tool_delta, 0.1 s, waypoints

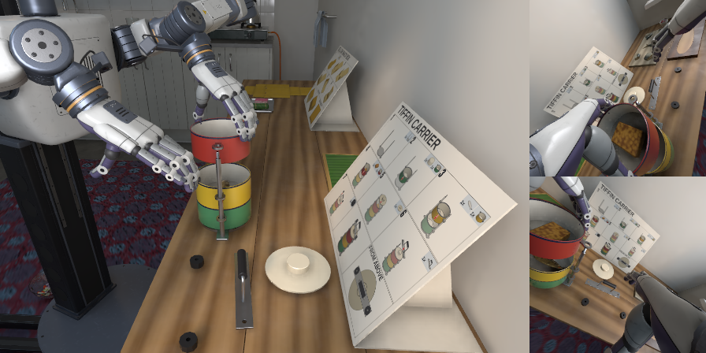R -187 270 483, 0 100 0, 99 0 -12, 96, tips 15 -35 108, 21 127 109, 4 129 110, -13 129 106, -31 124 85. L -91 255 682, 1 100 0, -78 1 62, 96, tips 15 19 119, 21 -117 117, 4 -115 121, -13 -110 120, -28 -108 100. Base. Camera 473, 0 47 88, 100 -1 0

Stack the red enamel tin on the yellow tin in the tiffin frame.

R500500500500500499500t500500500i500500500m500500500r500500500l500500500 L501501504500499500500t498486504i500507503m501505501r500502501l500501500 B500500500
